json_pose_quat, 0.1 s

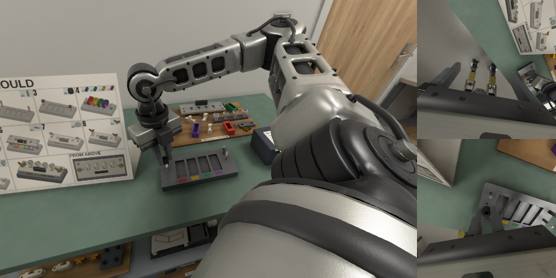R 372 -242 80, 0 0 -100, -16 -99 0, 18. L 435 41 305, 0 0 -100, 0 -100 0, 110. Base. Head -53 40. Camera 91 -68 403, 46 -62 -64, -80 -60 0
{"right": {"position": [0.372, -0.242, 0.080], "rotation": [0.000, 0.997, -0.080, -0.001], "gripper": 0.018}, "left": {"position": [0.435, 0.041, 0.305], "rotation": [0.000, 1.000, 0.001, 0.000], "gripper": 0.110}, "base": [0.000, 0.000, 0.000], "head": [-0.932, 0.694]}

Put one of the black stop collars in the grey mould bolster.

{"right": {"position": [0.371, -0.241, 0.075], "gripper": 0.009}}
